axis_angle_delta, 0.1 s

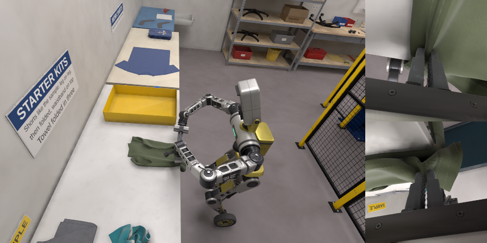R 448 -108 859, 15 77 -62, -98 19 0, 5. L 466 53 828, 0 -11 -99, 2 -99 11, 7. Base. Camera 584 882 2010, -10 -72 -68, -99 4 11

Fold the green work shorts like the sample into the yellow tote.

right position: 0.2 0.9 0.3; rotation: 0.92 -0.14 0.36 3.5; gripper: 0.7
left position: 0.1 1.8 0.8; rotation: -1.00 0.01 0.00 6.0; gripper: 0.4
base: 0.0 0.0 0.0
